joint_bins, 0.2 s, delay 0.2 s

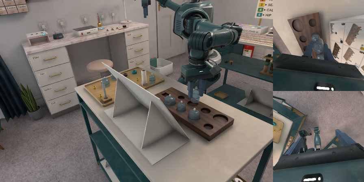R joints 112 51 -76 105 -67 115 -119, 389 -235 337, 0 0 -100, 0 -100 0, 110. L joints 90 118 -80 65 -94 100 -124, 87 760 171, 0 -1 -100, 94 33 0, 33. Torso joints 332. Base. Camera 185 1397 558, 18 -85 -50, -98 -16 -9

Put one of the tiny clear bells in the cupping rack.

128 128 128 128 128 128 128 255 136 129 103 114 134 110 117 51 128 128 128 128
